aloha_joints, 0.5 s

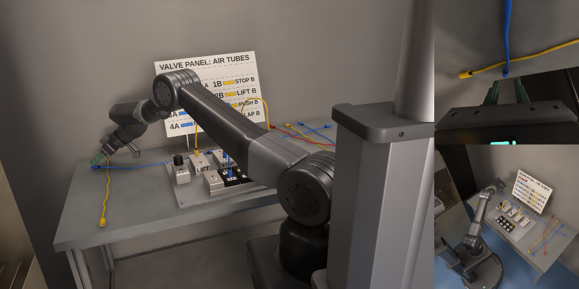R joints -38 76 26 49 44 114, 705 596 39, 16 78 -60, -98 20 0, 31. Torso joints 465. Base. Camera -451 244 523, 92 -9 -38, -13 -99 -7
[-0.663, 1.330, 0.449, 0.847, 0.769, 1.987, 0.29, 0.465, 0.000, 0.000, 0.000]

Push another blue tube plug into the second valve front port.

[-0.661, 1.362, 0.441, 0.867, 0.752, 1.959, 0.29, 0.465, 0.000, 0.000, 0.000]
